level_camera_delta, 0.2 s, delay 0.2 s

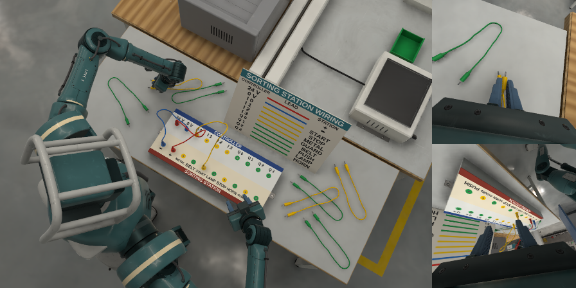R 82 1325 189, -25 77 59, -92 0 -38, 50. L -232 1439 691, -49 84 23, 44 0 90, 10. Base. Camera 1511, 1 96 28, 100 -1 0

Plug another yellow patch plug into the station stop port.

R500500500500500500500 L501496502499527498490 B500500500
